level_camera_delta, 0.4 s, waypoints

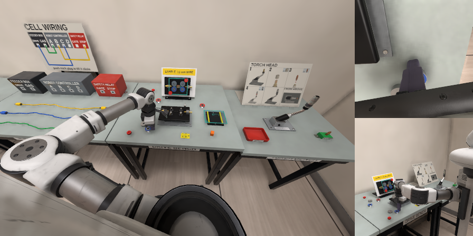R -143 537 434, 0 100 0, 11 0 -99, 0. Base. Camera 552, 0 72 69, 100 0 0

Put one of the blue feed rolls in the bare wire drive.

R499476500500500500538
